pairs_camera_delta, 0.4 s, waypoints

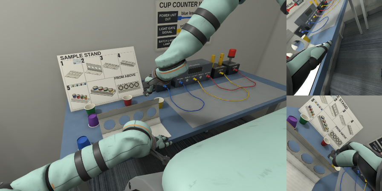R 28 5 556, 0 80 59, -39 -55 74, 0, tips 30 56 86, 17 36 54, 5 34 54. L 54 222 499, 13 89 43, -40 45 -80, 25, tips 46 -87 62, 22 -120 81, 4 -129 85. Base. Camera 444, -4 -86 -51

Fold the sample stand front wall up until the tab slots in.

R: position x=-28 y=+17 z=-1 rotation rx=+1.9 ry=-0.4 rz=+0.8 thumb thumb_x=-1 thumb_y=+0 thumb_z=+0 index index_x=+0 index_y=-1 index_z=-1 middle middle_x=+0 middle_y=+0 middle_z=+0 | L: position x=-1 y=+6 z=+1 rotation rx=-2.1 ry=-0.3 rz=+0.5 grip=-15 thumb thumb_x=+0 thumb_y=+0 thumb_z=+0 index index_x=+0 index_y=+0 index_z=+0 middle middle_x=-1 middle_y=+15 middle_z=+13
